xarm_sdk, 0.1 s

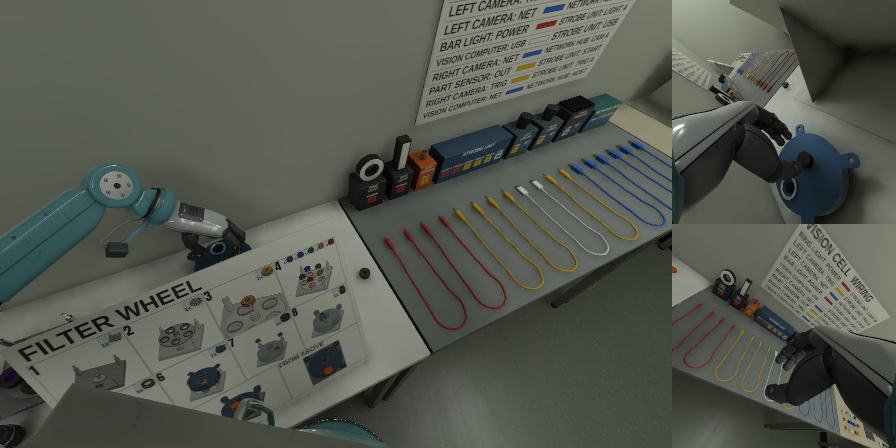R 468 -438 343, 0 0 -100, 92 39 0, 34, tips 15 22 125, 24 72 125, 6 71 125. L 408 305 96, -1 0 -100, -38 93 0, 36, tips 15 -21 124, 24 -72 125, 7 -72 125. Base. Head 10 52. Camera 121 13 620, 60 11 -79, 18 -98 0
right.set_servo_cartesian([467.6, -438.3, 343.0, 179.8, -0.1, 112.7])
right.set_gripper_position(305)
right.move_thumb(15.2, 22.0, 124.6)
right.move_index(24.2, 71.7, 125.5)
right.move_middle(6.1, 71.2, 125.2)
left.set_servo_cartesian([407.8, 304.7, 95.9, -179.9, -0.4, -157.9])
left.set_gripper_position(317)
left.move_thumb(14.8, -21.4, 124.1)
left.move_index(23.6, -72.2, 125.5)
left.move_middle(6.6, -72.2, 125.2)
base.move(0.0, 0.0, 0.0)
head.move(10.3, 52.1)

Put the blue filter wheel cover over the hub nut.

right.set_servo_cartesian([467.5, -438.3, 343.1, 179.8, -0.1, 112.7])
right.move_thumb(15.4, 22.1, 124.3)
right.move_index(23.8, 71.6, 125.2)
right.move_middle(6.2, 71.0, 125.2)
left.set_servo_cartesian([407.9, 304.8, 90.9, -180.0, -0.2, -158.1])
left.set_gripper_position(318)
left.move_thumb(14.9, -21.3, 124.1)
left.move_index(23.4, -71.5, 125.4)
left.move_middle(6.6, -71.9, 125.2)
base.move(0.0, 0.1, 0.0)
